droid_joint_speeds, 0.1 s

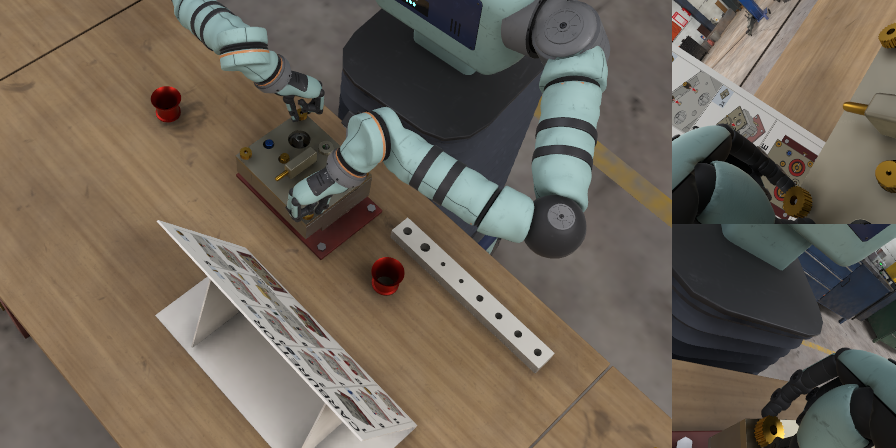R joints 54 42 -38 119 139 -116 -16, 333 -83 924, 0 0 -100, -68 73 0, 3, tips 4 27 105, 20 48 105, 6 37 63. L joints 73 50 -62 120 73 -90 88, 478 58 921, 0 0 -100, -91 42 0, 13, tips 12 -21 104, 13 -58 105, 5 -36 62. Torso joints 220. Base. Camera 1057 512 2143, -42 -29 -86, -65 76 6

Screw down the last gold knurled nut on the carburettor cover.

[0.00, 0.00, 0.00, 0.00, 0.00, 0.00, 0.00, 1.00, 0.013, 0.001, -0.006, -0.010, 0.001, 0.001, 0.000, 0.000, 0.000, 0.00, 0.00, 0.00, 0.00, 0.00, 0.00, 0.00, 0.84, 0.000, 0.000, 0.000, 0.000, 0.000, 0.000, 0.000, 0.000, 0.000, 0.000, 0.000, 0.000, 0.00]
